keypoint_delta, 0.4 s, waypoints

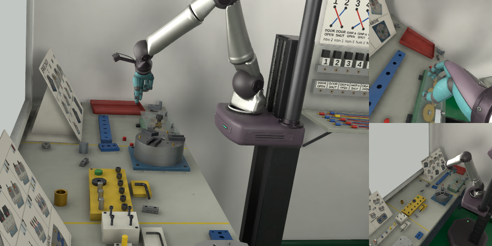R -128 493 1838, 1 100 0, -2 0 100, 44, tips 15 17 125, 23 76 125, 6 76 126, -10 40 66, -22 39 60. Base. Camera 631, 3 30 95, 99 -11 0

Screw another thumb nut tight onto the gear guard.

R440496590533501506462501494t500500500i500500501m500500500r500500500l500500500
